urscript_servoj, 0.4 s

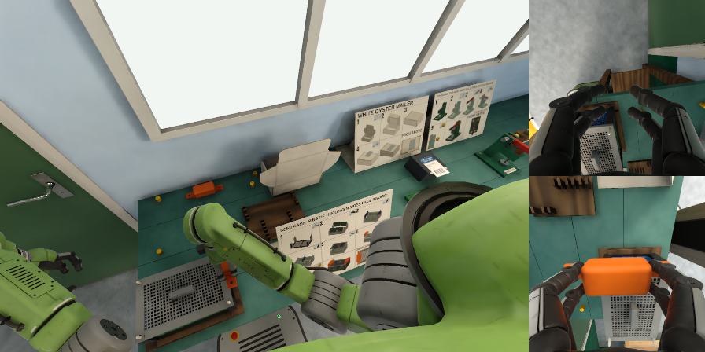R joints -43 -29 61 84 114 154 -22, 323 26 985, 1 0 -100, -100 1 -1, 90, tips 18 -53 147, 18 52 147, -18 52 147, -18 -53 147. L joints 38 -14 68 59 119 148 -109, 406 454 1010, 0 0 -100, 98 -19 0, 34, tips 19 25 147, 18 -25 147, -18 -25 147, -18 25 147. Torso joints 824. Base. Head -20 53. Camera 102 -24 1662, 56 -21 -80, -34 -94 0
servoj([-0.7501, -0.5129, 1.0626, 1.4618, 1.9970, 2.6852, -0.3789]) # right
rq_move(74) # right
set_thumb([0.018, -0.053, 0.147]) # right
set_index([0.018, 0.052, 0.147]) # right
set_middle([-0.018, 0.052, 0.147]) # right
set_ring([-0.018, -0.053, 0.147]) # right
servoj([0.6656, -0.2382, 1.1851, 1.0222, 2.0848, 2.5885, -1.9092]) # left
rq_move(186) # left
set_thumb([0.019, 0.025, 0.147]) # left
set_index([0.018, -0.025, 0.147]) # left
set_middle([-0.018, -0.025, 0.147]) # left
set_ring([-0.018, 0.025, 0.147]) # left
set_torso([0.824])
set_base([0.000, 0.000, 0.0000])
set_head([-0.3498, 0.9315])

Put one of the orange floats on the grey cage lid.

servoj([-0.8834, -0.5006, 0.9688, 1.5364, 2.0218, 2.6688, -0.2279]) # right
rq_move(103) # right
set_thumb([0.018, -0.025, 0.145]) # right
set_index([0.018, 0.013, 0.142]) # right
set_middle([-0.018, 0.012, 0.141]) # right
set_ring([-0.018, -0.013, 0.142]) # right
servoj([0.6648, -0.2365, 1.1836, 1.0217, 2.0854, 2.5880, -1.9079]) # left
rq_move(185) # left
set_thumb([0.019, 0.026, 0.147]) # left
set_middle([-0.018, -0.025, 0.146]) # left
set_ring([-0.018, 0.026, 0.147]) # left
set_base([0.000, 0.000, 0.0001])
